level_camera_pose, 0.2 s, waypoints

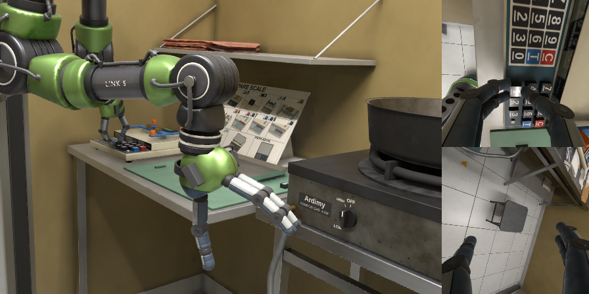R 48 273 625, 53 81 -25, 73 -59 -35, 126, tips 0 -75 146, 12 74 147, -12 74 147. L -364 360 1674, 8 99 6, 78 -10 62, 15, tips 0 17 145, 12 -15 146, -12 -15 146. Base. Camera 423, 1 21 98, 100 -5 0
R512568406553581475573441465126t500500500i500500500m500500500 L409590669508599506578490562015t500500500i500500500m500500500 B500500500

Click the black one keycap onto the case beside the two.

R512568406553581474573441465126 Lt500501500i500499500m500499500
